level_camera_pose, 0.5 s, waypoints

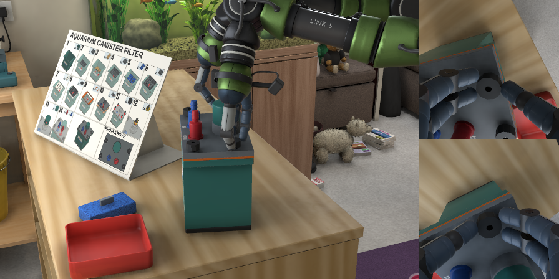R 24 462 1231, 11 99 -9, 96 -13 -26, 22, tips 0 -20 143, 12 18 145, -12 20 145. L 38 462 1055, 0 99 14, -30 13 -94, 22, tips 0 21 143, 12 -19 145, -12 -19 146. Base. Camera 672, -1 40 92, 100 2 0
R506615558511599491596487474022t500500500i500500500m500500500 L510616514500599514470513406022t500500500i500500500m500500500 B500500500

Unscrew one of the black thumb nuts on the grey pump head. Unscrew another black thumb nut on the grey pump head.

R506615558497599486517487402024t500499499i500501500m500501500 L509616514512599507401513489034t500506502i500494501m500494501
